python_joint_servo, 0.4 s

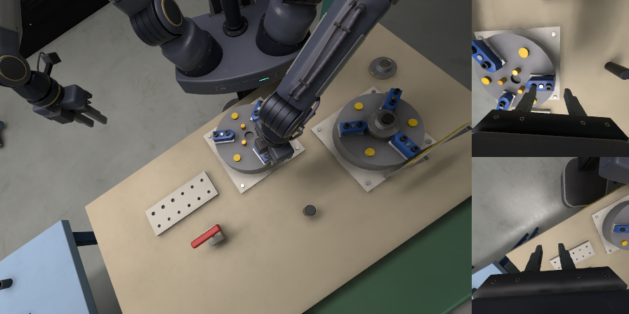R joints 12 -3 -18 111 -20 63 -22, 300 -419 292, 0 1 -100, 1 100 1, 32. L joints -2 46 24 103 -39 47 -21, 438 31 156, -2 -15 -99, 95 30 -6, 56. Torso joints 589. Base. Camera 638 22 763, -31 -14 -94, 13 97 -19
right.servo_j([0.216, -0.055, -0.315, 1.940, -0.350, 1.098, -0.386])
right.gripper.move(0.032)
left.servo_j([-0.043, 0.799, 0.421, 1.794, -0.684, 0.812, -0.368])
left.gripper.move(0.056)
torso.move(0.589)
base.move(0.000, 0.000, 0.000)

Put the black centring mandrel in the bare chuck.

left.servo_j([-0.026, 0.917, 0.315, 1.496, -0.662, 0.937, -0.334])
